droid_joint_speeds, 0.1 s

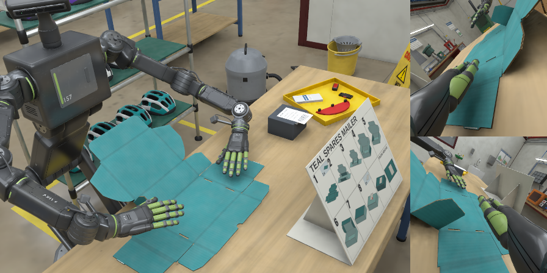R joints 80 42 -106 57 -13 51 95, 589 -196 904, 1 43 -90, 46 80 39, 30, tips 56 104 74, 27 143 97, 4 154 102, -18 145 97, -40 123 85. L joints 44 36 -40 56 109 -59 -79, 583 219 828, 16 -34 -93, -39 84 -38, 30, tips 56 -104 74, 27 -144 97, 4 -153 103, -18 -142 101, -40 -123 85. Torso joints 441. Base. Camera 1269 -746 1768, -53 64 -55, 80 60 -7

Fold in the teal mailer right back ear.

[-0.15, -0.22, 0.14, -0.03, -0.07, -0.63, -0.36, 0.69, 0.000, 0.000, 0.000, 0.000, 0.000, 0.000, 0.000, 0.000, 0.000, 0.000, 0.000, 0.000, 0.000, 0.000, 0.000, -0.74, 0.71, 0.12, 0.97, 0.60, 0.34, 0.09, 0.69, 0.000, 0.000, 0.000, 0.000, 0.000, 0.000, 0.000, 0.000, 0.000, 0.000, 0.000, 0.000, 0.000, 0.000, 0.000, 0.007, 0.000, 0.000, 0.00]
